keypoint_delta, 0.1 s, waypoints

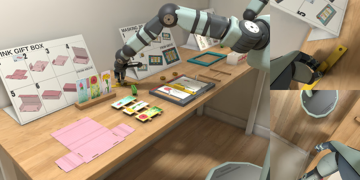R 731 410 1397, 83 37 42, -33 93 -17, 81, tips 12 -10 103, 20 89 104, 5 90 105, -8 34 55. L -73 515 1177, 0 100 0, 29 0 -96, 7, tips 13 -29 104, 20 -48 105, 4 -48 105, -8 -34 50. Base. Camera 531, 0 43 90, 100 0 0

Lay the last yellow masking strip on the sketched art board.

R500500500498504499501496500t500500500i500500500m500500500r500500500 L500490500498500506502500494t502478491i498509496m500511495r500499498 B500499500
